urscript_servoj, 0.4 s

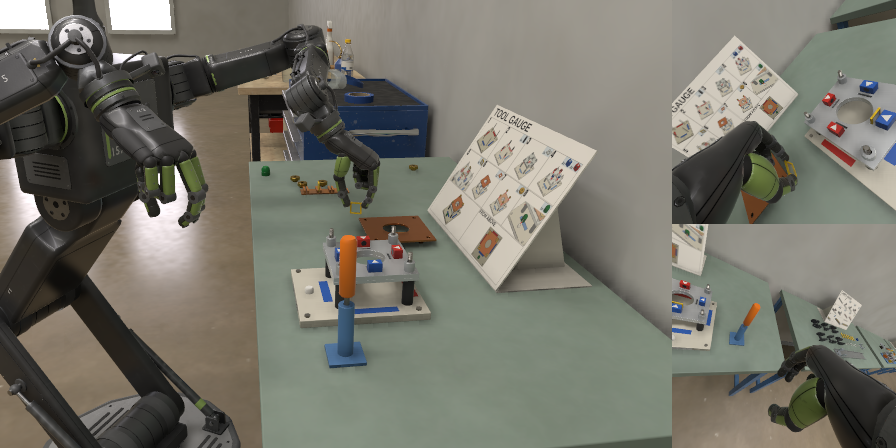R joints 94 76 -64 121 78 -91 47, 430 -331 245, 0 0 -100, 100 -8 0, 41, tips 15 19 124, 24 75 125, 6 75 126, -10 40 66, -21 39 60. L joints 109 32 -109 106 65 -74 91, 532 113 127, 0 0 -100, -98 -19 0, 11, tips 15 -27 124, 15 -62 126, 7 -44 70, -9 -40 62, -21 -40 56. Torso joints 392. Base. Camera 882 -916 517, -33 87 -37, 93 36 2
servoj([1.6331, 1.3219, -1.1172, 2.1104, 1.3550, -1.5802, 0.8242]) # right
rq_move(147) # right
set_thumb([0.015, 0.019, 0.124]) # right
set_index([0.024, 0.075, 0.125]) # right
set_middle([0.006, 0.075, 0.126]) # right
set_ring([-0.010, 0.040, 0.066]) # right
set_little([-0.021, 0.039, 0.060]) # right
servoj([1.8999, 0.5531, -1.9103, 1.8414, 1.1387, -1.2949, 1.5812]) # left
rq_move(226) # left
set_thumb([0.015, -0.027, 0.124]) # left
set_index([0.015, -0.062, 0.126]) # left
set_middle([0.007, -0.044, 0.070]) # left
set_ring([-0.009, -0.040, 0.062]) # left
set_little([-0.021, -0.040, 0.056]) # left
set_torso([0.392])
set_base([0.000, 0.000, 0.0000])

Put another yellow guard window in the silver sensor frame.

servoj([1.6332, 1.3215, -1.1169, 2.1128, 1.3553, -1.5808, 0.8267]) # right
rq_move(146) # right
servoj([1.8477, 0.1982, -1.8621, 1.4415, 1.2258, -1.4475, 1.7272]) # left
rq_move(255) # left
set_thumb([0.015, -0.030, 0.124]) # left
set_index([0.015, -0.059, 0.126]) # left
set_ring([-0.010, -0.041, 0.062]) # left
set_little([-0.021, -0.039, 0.056]) # left
set_base([0.000, 0.000, -0.0003])
